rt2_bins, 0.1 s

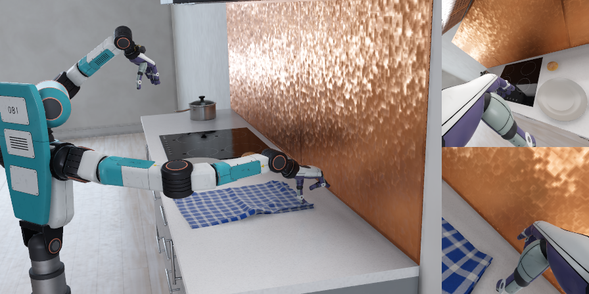R 524 -802 977, 29 -19 -94, 78 -52 34, 59, tips 15 -6 122, 15 100 120, 6 36 87, -8 31 78, -19 32 71. L 560 -54 1314, 0 0 -100, -100 0 0, 93, tips 15 10 122, 21 -103 119, 4 -105 123, -13 -106 119, -28 -102 98. Camera -1073 -1524 1615, 79 55 -26, 56 -83 -5

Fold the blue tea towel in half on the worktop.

0 121 138 136 132 134 121 109 128 131 128 128 126 129 128 128 128 128 128 128 128 128 128 128 128 128 128 128 128 0 128 128 128 128 128 128 128 128 128 128 128 128 128 128 128
